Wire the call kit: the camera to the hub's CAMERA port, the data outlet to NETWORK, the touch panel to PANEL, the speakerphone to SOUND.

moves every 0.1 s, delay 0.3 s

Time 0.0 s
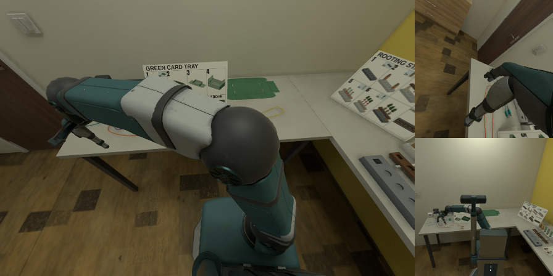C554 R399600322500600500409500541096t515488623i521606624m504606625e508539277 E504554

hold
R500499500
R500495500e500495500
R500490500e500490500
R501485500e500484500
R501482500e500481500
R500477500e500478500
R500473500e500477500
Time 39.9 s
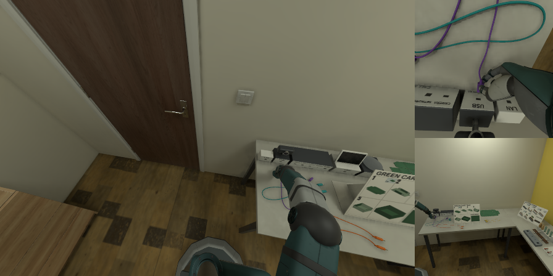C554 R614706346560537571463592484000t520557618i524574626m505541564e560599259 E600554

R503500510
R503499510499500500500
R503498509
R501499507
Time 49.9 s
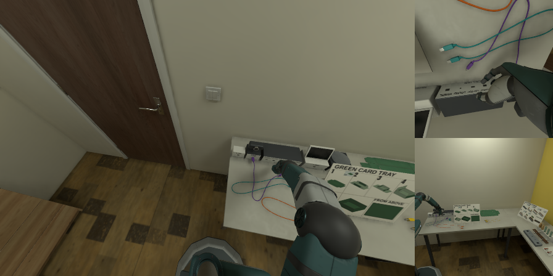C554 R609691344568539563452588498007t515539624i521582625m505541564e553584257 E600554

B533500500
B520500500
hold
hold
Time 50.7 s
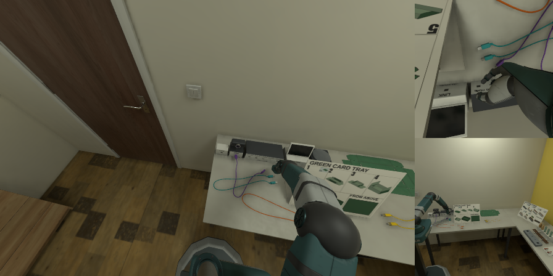C554 R609691344568539563452588498007t515539624i521582625m505541564e556584256 E600554

hold
R492500499504504502500
R484501498508509505500
R477500497514515508500
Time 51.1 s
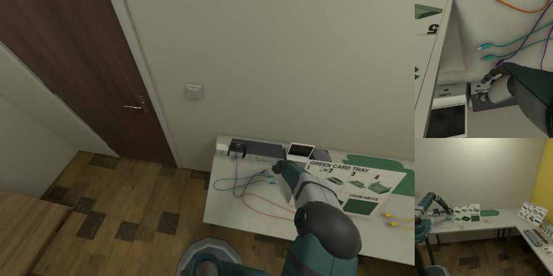C554 R609691344568539563452588498007t515539624i521582625m505541564e556584256 E600554

R475500496517519511500
R475501495519521514500
R476502496520521515500
R479501497520520516500
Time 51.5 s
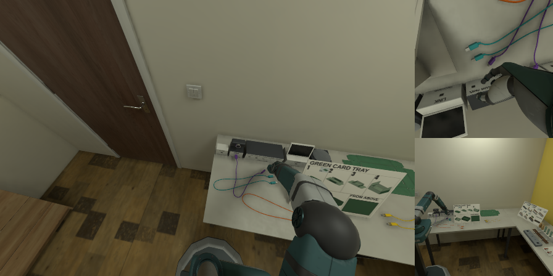C554 R601691343575536555445580523007t515539624i521582625m505541564e553581256 E600554

R483501497520519517500
R488501497520519517500
R491502497520518518500
R492502497520517518500
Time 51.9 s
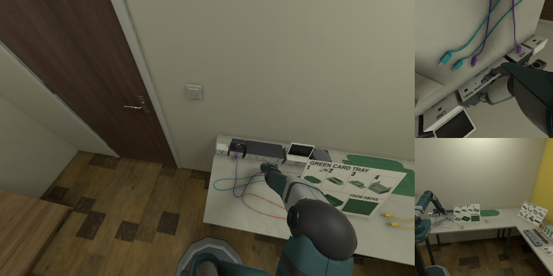C554 R594691341580539545441559555007t515539624i521582625m505541564e550579257 E600554

R492502497520516519500
R493502497521515520500
R494503497520514519500
R495502498516511516500
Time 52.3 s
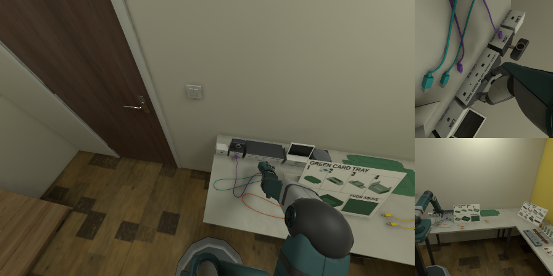C554 R590692339579549537447525581007t515539624i521582625m505541564e549580257 E600554

R496502498512507512500
R498501499507504506500
hold
R500499500
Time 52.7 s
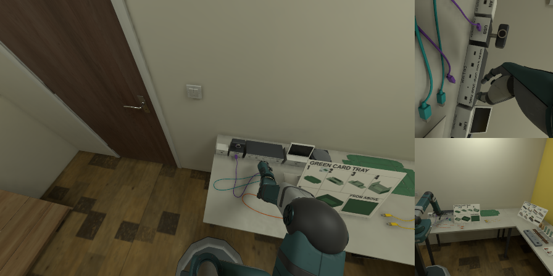C554 R588693338572559536461491592007t515539624i521582625m505541564e550582258 E600554

hold
R499501500
R500507500
R500514500
R500524499
R499530500
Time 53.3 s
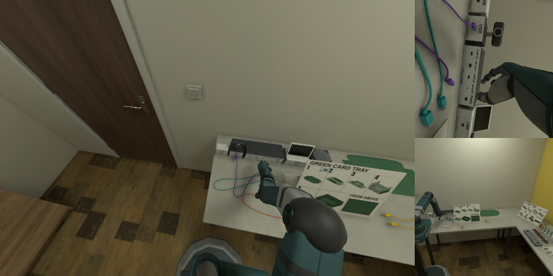C554 R588694338571560537464486592007t515539624i521582625m505541564e550583259 E600554

R499532500
R499530500
R499524499
R499519500500500500500
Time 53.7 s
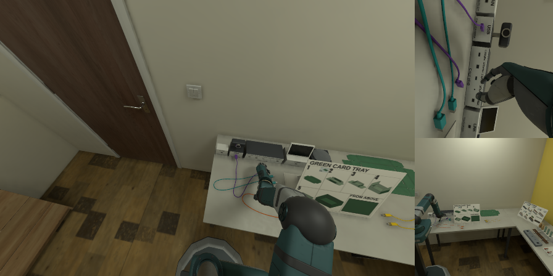C554 R588702338571560537464486592007t515539624i521582625m505541564e551591261 E600554

R499513500
R499510499
R499504500
hold
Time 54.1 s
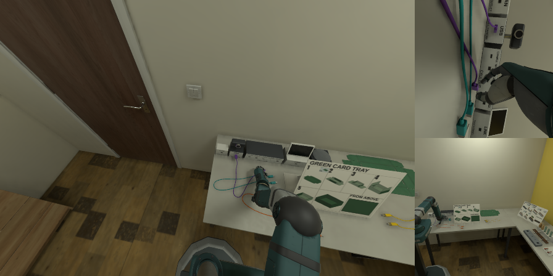C554 R588713338571560537463486592007t515539624i521582625m505541564e552600263 E600554

hold
hold
Rt504516494i501495501
Ri503496501
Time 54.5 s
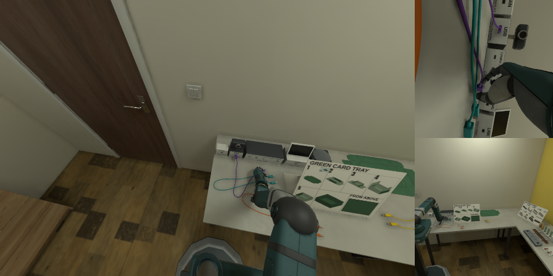C554 R587715338571560537463486592007t515539624i521582625m505541564e552602264 E600554

Rt503514494i502491499
Rt501507496i501490499
Rt501505497i499490499
Rt501507495i499491498
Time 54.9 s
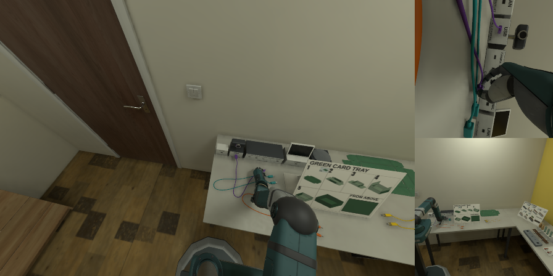C554 R587715338571560537463486592000t518551620i522579626m505541564e552602264 E600554

Rt502510493i499491498
Rt502512492
Rt502512492
Rt502510495
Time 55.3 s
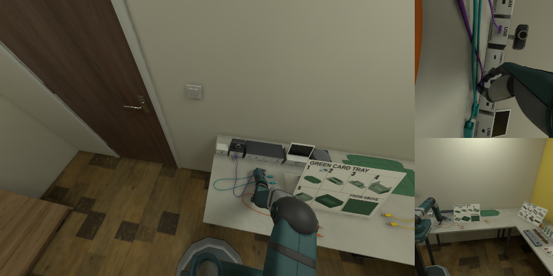C554 R587715338571560537463486592000t518555618i523574625m505541564e552602264 E600554

Rt502506498
hold
R500499500
R500495499
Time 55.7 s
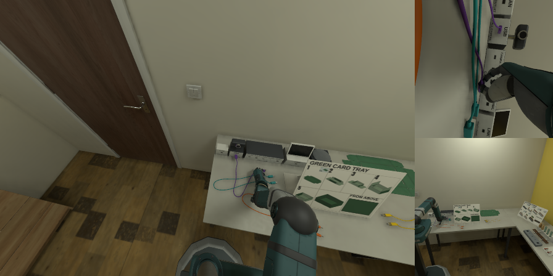C554 R587715338571560537463486592000t519558615i524575625m505541564e552602264 E600554

R500490499499500499500
R501485500496498496500
R502484501492495492500
R503488501486491487500
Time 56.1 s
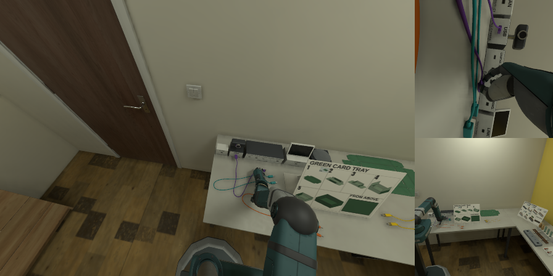C554 R587715338571560537463486592000t519557617i524575625m505541564e551602264 E600554

R504492501482488483500
R504494501480486481500
R504494501480484481500
R505493501480483482500
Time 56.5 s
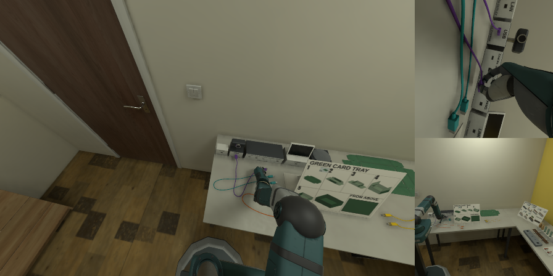C554 R588709338575556536456500590000t519557617i524575625m505541564e551595263 E600554

R505494500480483483500
R506493500480482483500
R506492501481481484500
R506492501481480485500
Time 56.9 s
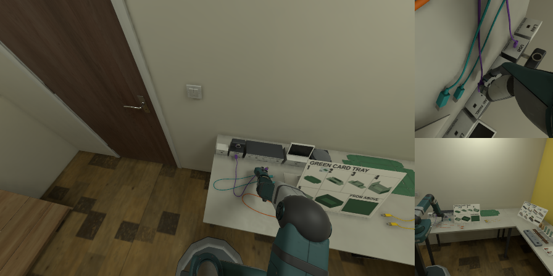C554 R590706339580545539443538573000t519557617i524575625m505541564e550590261 E600554

R507492500481479486500
R507491501481478486500
R507491501481478487500
R508490503482477489500
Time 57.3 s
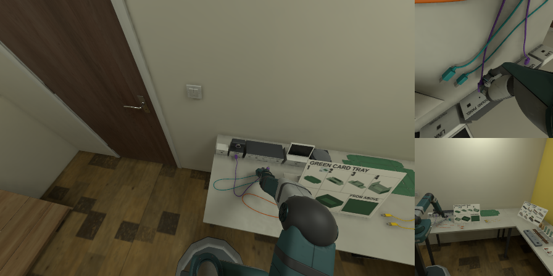C554 R592703340578539549440568543000t519557617i524575625m505541564e550587260 E600554

R508491503483477490500
R507493502486481492500
R505495501491486495500
R503497501495493497500
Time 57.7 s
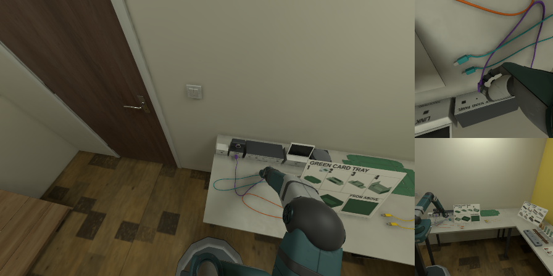C554 R594700341567540562447585504000t519558617i524575625m505541564e551585259 E600554

hold
hold
hold
B493500500
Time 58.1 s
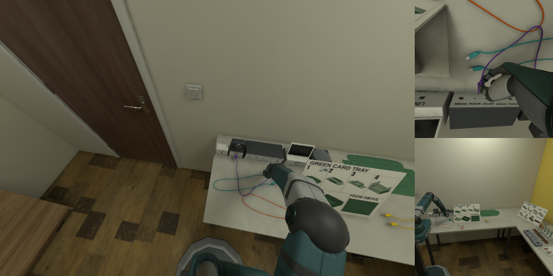C554 R595698342557544569456588481000t519558617i524575625m505541564e552584258 E600554

R500499500500500500500 B480500500
B465500500
B452500500
B443500500
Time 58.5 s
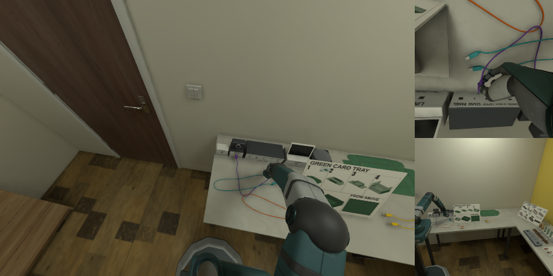C554 R595698342557544569456587480000t519558617i524575625m505541564e552584258 E600554

R500500499 B438500500
B437500500
B438500500
B444500500
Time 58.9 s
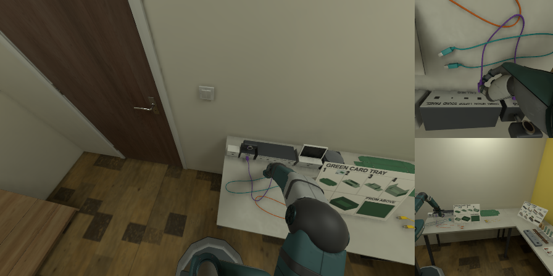C554 R595698342557544569456588480000t519558617i524575625m505541564e555584258 E600554

B454500500
B467500500
B481500500
hold
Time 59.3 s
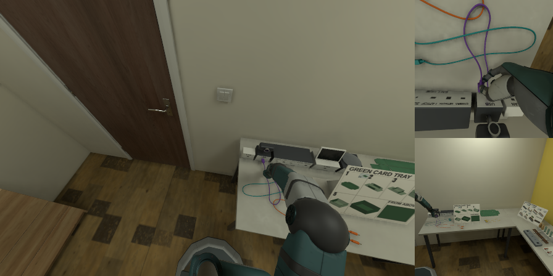C554 R596698342557544569456588480000t519558617i524575625m505541564e555584258 E600554

hold
hold
hold
hold
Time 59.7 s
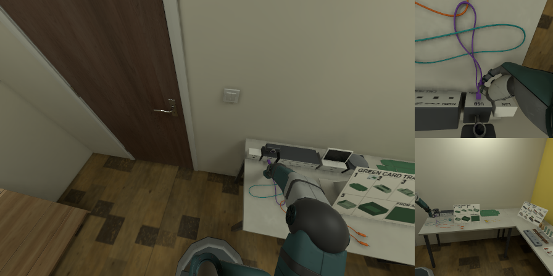C554 R596698342557544569456588480000t519557617i524575625m505541564e552584258 E600554

hold
hold
R509502500501501500500
R519504500502503499500
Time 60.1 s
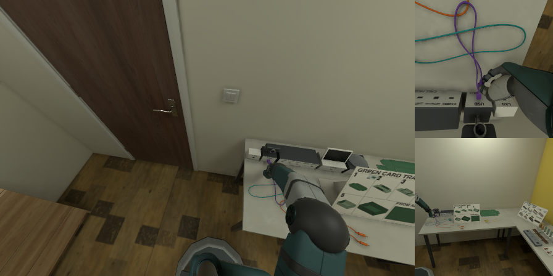C554 R596698342557544569456588480000t519557617i524575625m505541564e552584258 E600554

R533508500503505499500
R542510501504506498500
R543513504504506498500
R537513506503504498500
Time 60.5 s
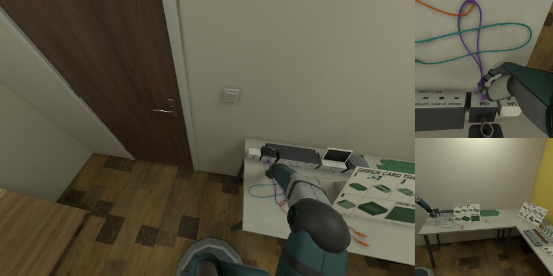C554 R601699342559543568456588483000t519557617i524575625m505541564e554586258 E600554

R524512507502502499500
R512509507
R503505505
hold
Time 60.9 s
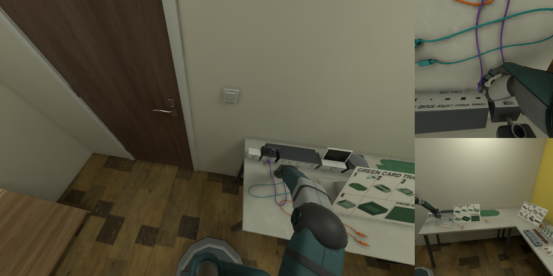C554 R617704344565538566457590490000t519557617i524575625m505541564e560596258 E600554

hold
hold
R500500502501501500500
R499499505502501500500
R499499508502501500500
